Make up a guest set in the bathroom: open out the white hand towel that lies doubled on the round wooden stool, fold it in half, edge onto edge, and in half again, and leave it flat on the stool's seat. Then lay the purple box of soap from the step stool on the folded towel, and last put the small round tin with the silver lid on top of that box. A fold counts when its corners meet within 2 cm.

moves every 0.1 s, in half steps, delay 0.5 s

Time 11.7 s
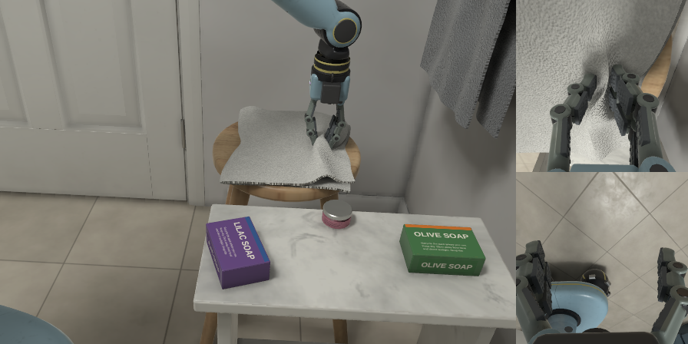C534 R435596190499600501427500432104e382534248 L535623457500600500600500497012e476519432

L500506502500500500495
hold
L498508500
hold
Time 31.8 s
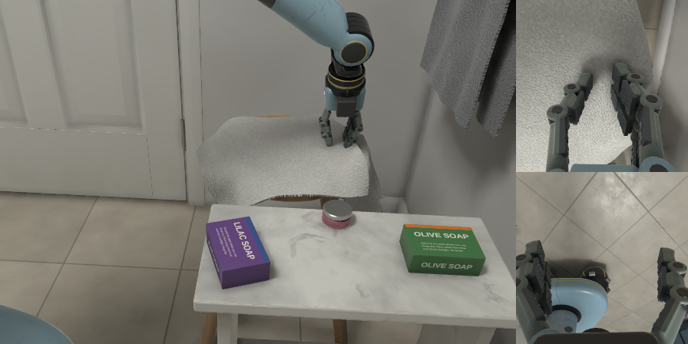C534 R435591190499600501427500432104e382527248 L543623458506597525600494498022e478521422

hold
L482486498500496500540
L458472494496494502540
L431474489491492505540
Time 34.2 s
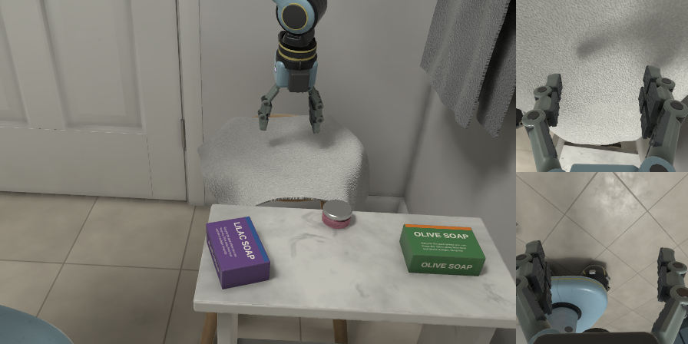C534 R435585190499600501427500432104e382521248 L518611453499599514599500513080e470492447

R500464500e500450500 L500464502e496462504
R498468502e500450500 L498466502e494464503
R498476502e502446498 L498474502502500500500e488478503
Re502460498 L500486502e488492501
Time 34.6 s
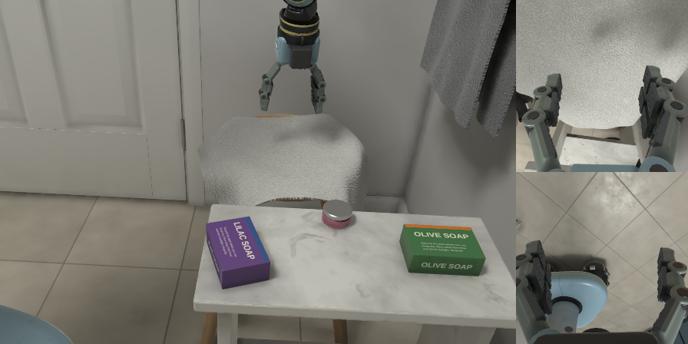C534 R435575190499600501427500432104e382511248 L518601453499599514599500513080e470482448

Le496498500
L500504500
hold
hold
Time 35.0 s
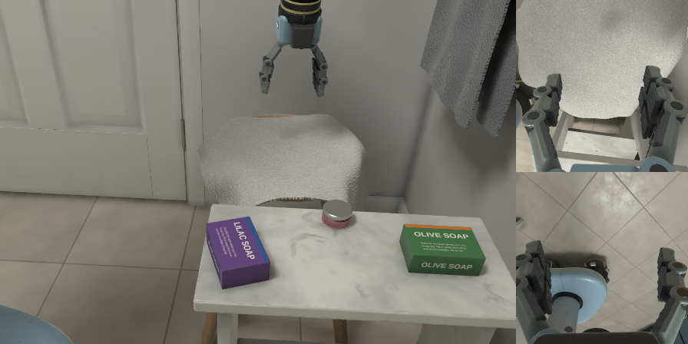C534 R435567190499600501427500432104e382500248 L518593453498599514599500513080e469474448

L468520497499502486500
L435540491497502472500
L417548487495502467500
L421544486493502469500
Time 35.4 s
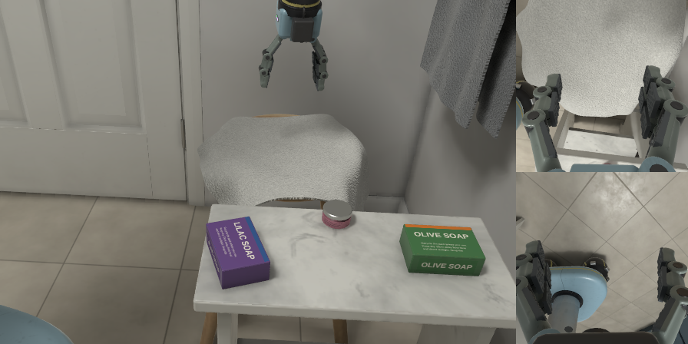C534 R435566190499600501427500432104e383495247 L518591453498599514599500513080e467474448

L427542484493502469500
L431540487495502469500
L433542489497500470500
L437544491499500470500
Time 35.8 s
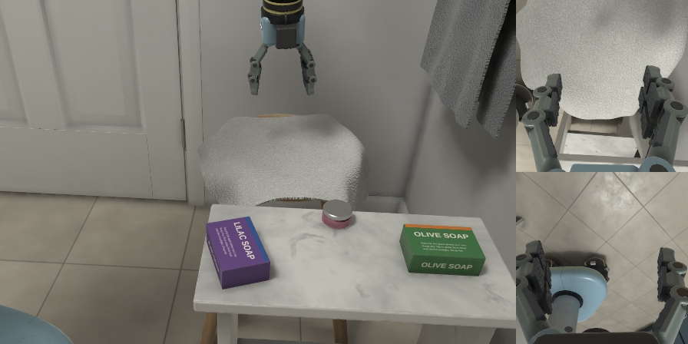C534 R435566190499600501427500432104e383495247 L511595453508599515599490512080e463473451

L442546494501500468500
L447548492503500470500
L452552493505500474500
L474558495502500484500
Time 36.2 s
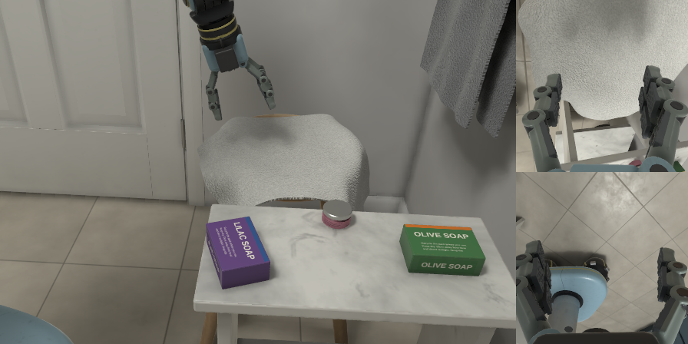C534 R435566190499600501427500432104e383495247 L495604450531595511594468511080e445479456

L496562500501500494500
L506560501
L510552503
L521534506
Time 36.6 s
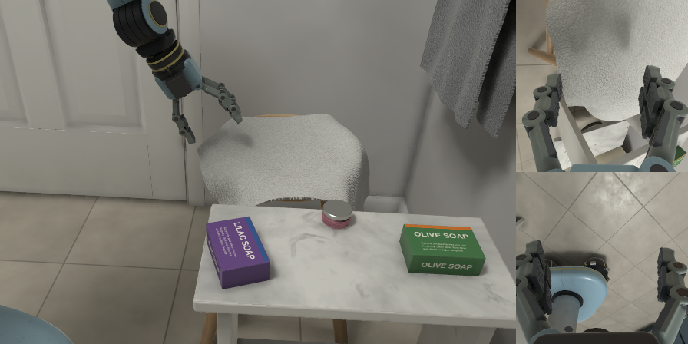C534 R435566190499600501427500432104e383495247 L482613448550586511585449511080e423492452

L536514506
L538500506
L532490505
L519476506
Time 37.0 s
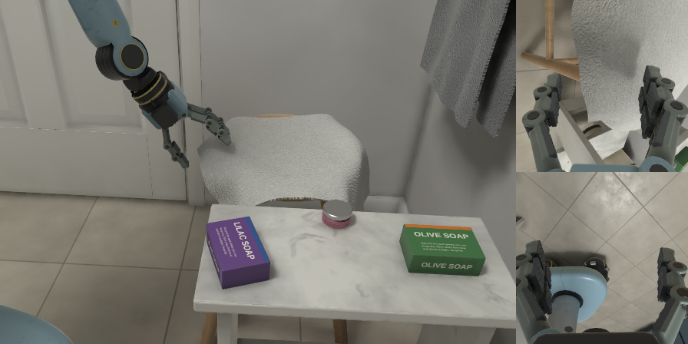C534 R435566190499600501427500432104e383495247 L479626447556582512581443510080e419505441

L508464503
L502460500
L504462500
L510466501
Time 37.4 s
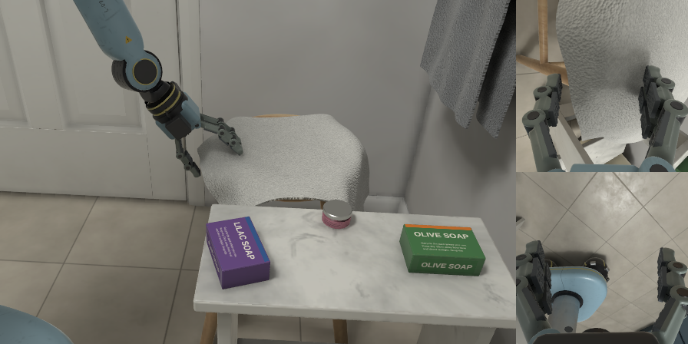C534 R435566190499600501427500432104e383495247 L485629448556582512581443510080e424509437

L512474501500502500484
L502488498
L490502499500500498468
L484510498
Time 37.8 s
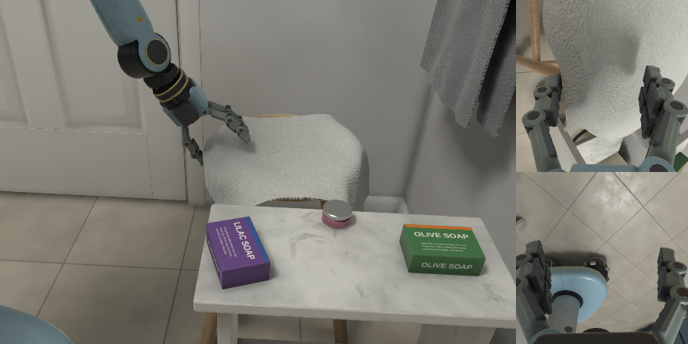C534 R435566190499600501427500432104e383495247 L488622449556582513581443510080e424503443

L484510498500500500471
L484510498
L482512498500500500476
L484512498
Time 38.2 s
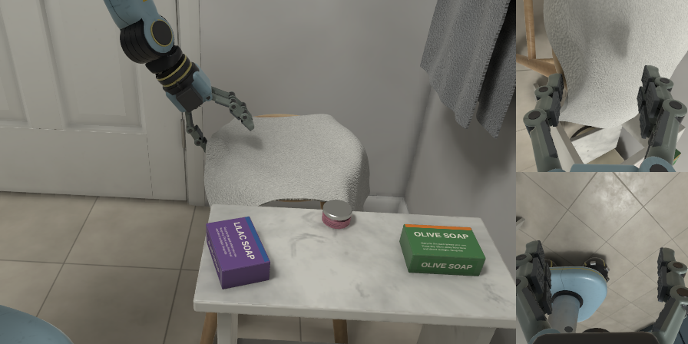C534 R435566190499600501427500432104e383495247 L489616449556582512582443510073e425497448

L484512498500500500474
L484512498
L486512499
L492508499
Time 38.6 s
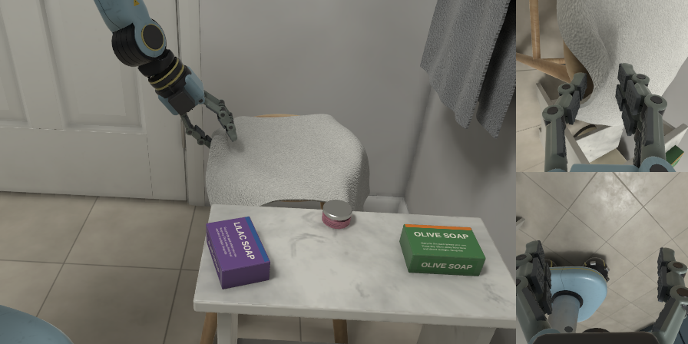C534 R435566190499600501427500432104e383495247 L486618448556582512581443510032e423498447

hold
hold
hold
hold
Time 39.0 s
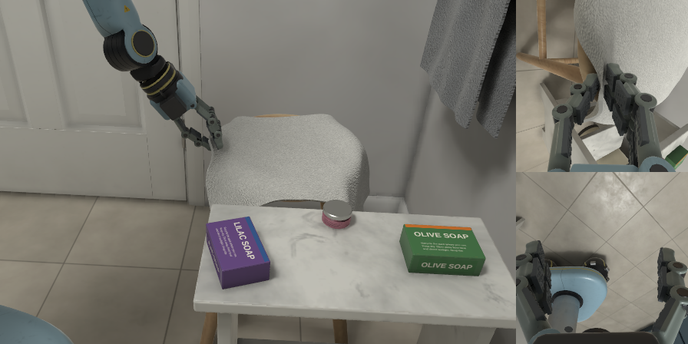C534 R435566190499600501427500432104e383495247 L482620448556582512581443510006e420500446

L500502502
hold
L500502502
hold
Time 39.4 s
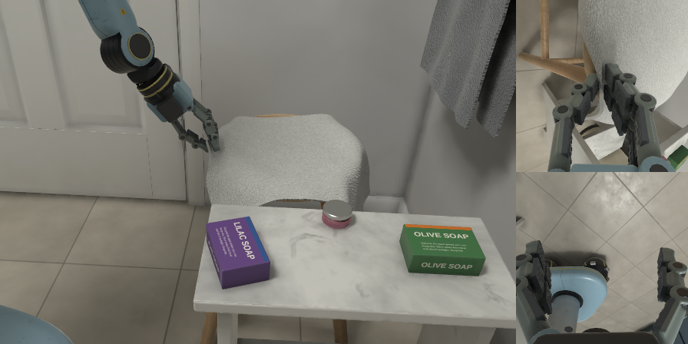C534 R435566190499600501427500432104e383495247 L481621447556582512581443510005e420501445

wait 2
L494494501499500512500
L486488501497500526500
L482486496494500534500
L483486494494500536500
L480484496494500536500
L476482497494500538500
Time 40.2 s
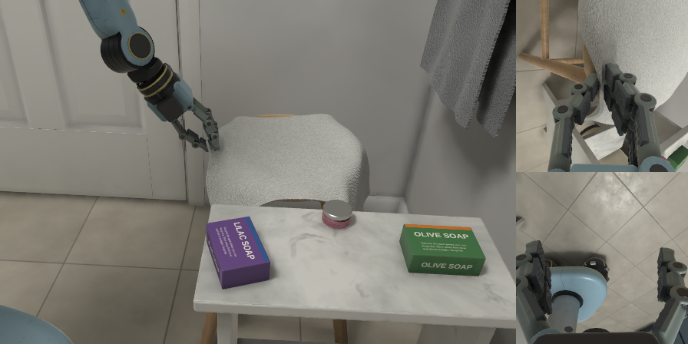C534 R435566190499600501427500432104e383495247 L481621448555582512582444510005e420501445

L472482497494500538500
L470482495496500538500
L468482495496500540500
L466480496494500540500
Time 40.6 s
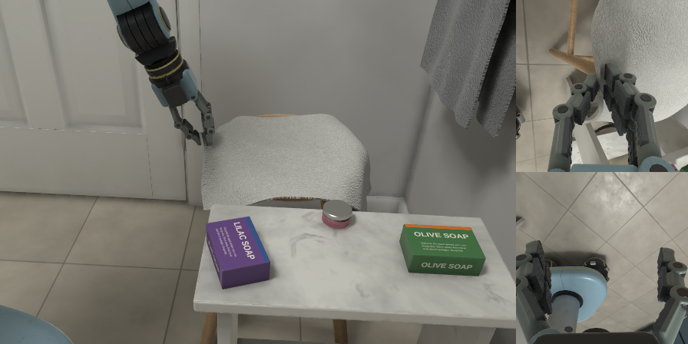C534 R435566190499600501427500432104e383495247 L478617447535593510593464512004e426493451

L468480497494500538500
L468480495496500538500
L462480494496500538500
L454476495494500536500
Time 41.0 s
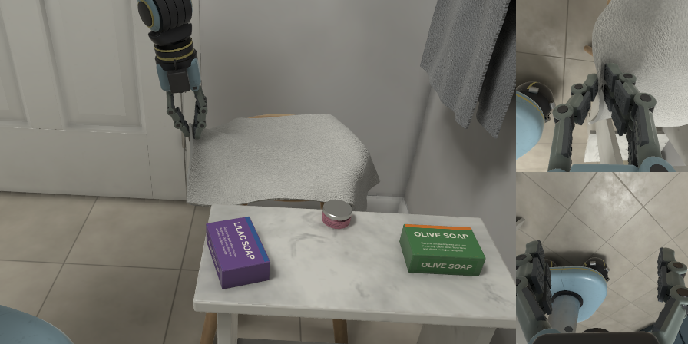C534 R435566190499600501427500432104e383495247 L472613447510599507599489513004e434485455

L446474494494500534500
L439472491497500532500
L432470493497500530500
L432470493497500530500
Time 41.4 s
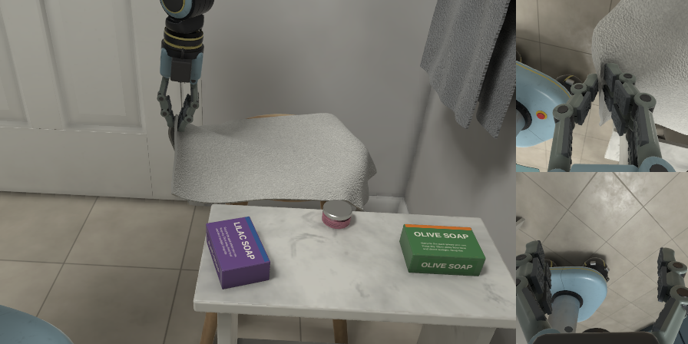C534 R435566190499600501427500432104e383495247 L465608446483599503598516512004e442481456

L452480495498500522500
L480492498
hold
L500502500500500502500
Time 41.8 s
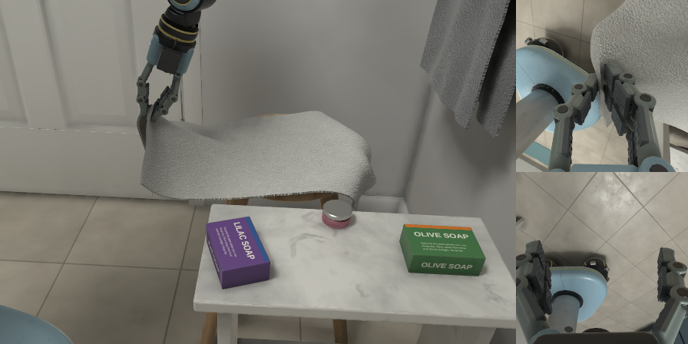C534 R435566190499600501427500432104e383495247 L453602444461592500592538511004e444478457

hold
hold
hold
hold
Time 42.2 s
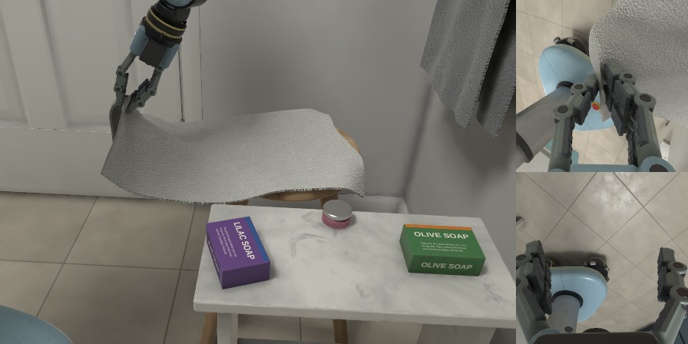C534 R435566190499600501427500432104e383495247 L445598443451587499586549511004e444476458

hold
hold
hold
hold
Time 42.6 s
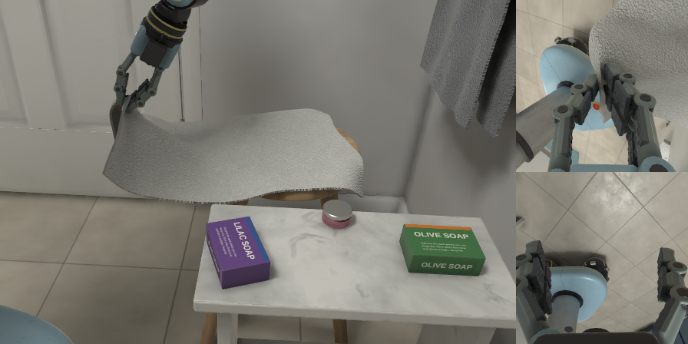C534 R435566190499600501427500432104e383495247 L445598443450587499586550510004e444476457

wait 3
L528484505500498504500
L557466510499496506500
L571458512501496508500
L569458511
L569460513500498504500
L571466514500496502500
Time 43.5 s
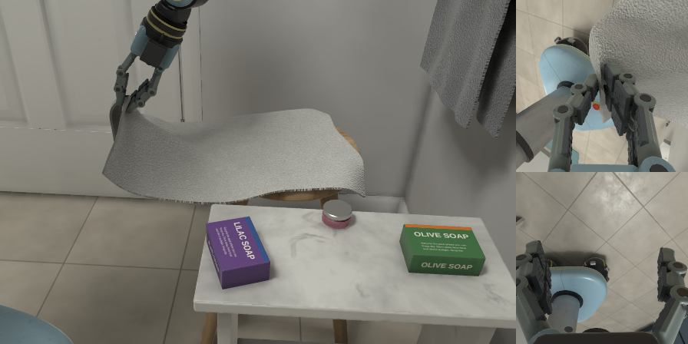C534 R435566190499600501427500432104e383495247 L445598443450587499586550510004e444476457

L577474516500496498500
L579480516501496494500
L579484516503496490500
L581488517503496488500
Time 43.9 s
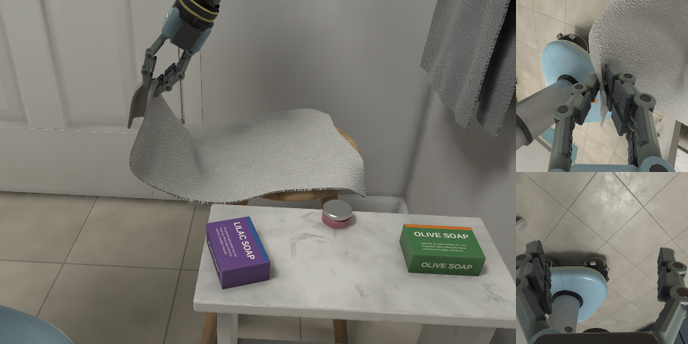C534 R435566190499600501427500432104e383495247 L459589445447585498584553513004e458469455

L583494517504498484500
L583500517504498480500
L584508519505496474500
L586516519505496470500
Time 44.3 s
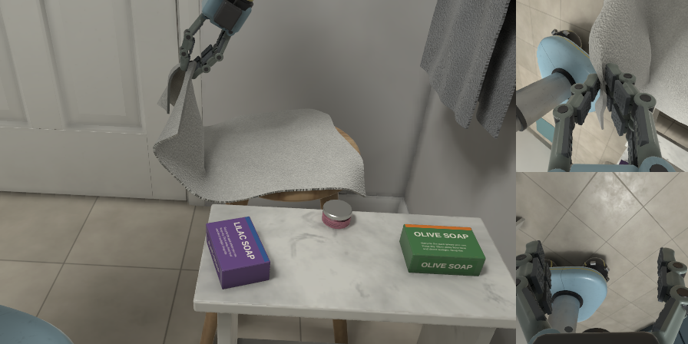C534 R435566190499600501427500432104e383495247 L475583449449586496585551515004e467464452

L586522519507498469500
L587526517508498467500
L585530517508498467500
L584532519508498467500
